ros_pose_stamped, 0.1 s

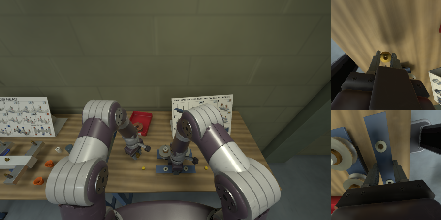R 343 -62 74, 0 0 -100, -100 1 0, 40. L 423 163 83, 1 -1 -100, 83 -56 1, 31. Base. Camera 25 0 835, 72 -1 -70, -1 -100 0
right_pose: {position: {x: 0.3431, y: -0.0615, z: 0.0741}, orientation: {x: -0.703, y: 0.711, z: -0.001, w: 0.001}}
right_gripper: {position: 0.0397}
left_pose: {position: {x: 0.4231, y: 0.1630, z: 0.0830}, orientation: {x: 0.884, y: 0.467, z: 0.005, w: 0.005}}
left_gripper: {position: 0.0309}
base: {forward: 0.0000, left: 0.0000, turn_left: 0.000}

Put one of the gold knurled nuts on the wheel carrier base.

right_pose: {position: {x: 0.3540, y: -0.0613, z: 0.0953}, orientation: {x: -0.703, y: 0.712, z: -0.001, w: 0.001}}
right_gripper: {position: 0.0013}
left_pose: {position: {x: 0.4182, y: 0.1674, z: 0.1111}, orientation: {x: 0.845, y: 0.535, z: 0.001, w: 0.003}}
left_gripper: {position: 0.0004}
base: {forward: 0.0002, left: 0.0001, turn_left: 0.000}
